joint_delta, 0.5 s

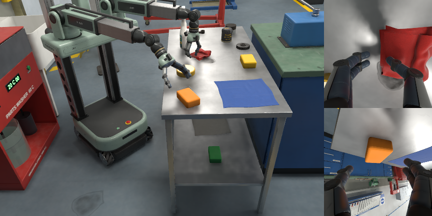R joints -16 84 213 -18 -38 -65, 838 5 895, 74 1 -67, -1 100 0, 116, tips 0 -67 145, 12 66 146, -12 66 147. L joints 23 85 161 3 -87 -122, 582 383 831, -1 -6 -100, 15 99 -6, 36, tips 0 28 146, 12 -26 146, -12 -26 146. Torso joints 614. Camera 1688 -819 1553, -63 52 -57, 67 74 -6

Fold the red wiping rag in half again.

R500500500500500500501t500500500i500501500m500501500 L502494498500507497501t500501500i500500500m500500501
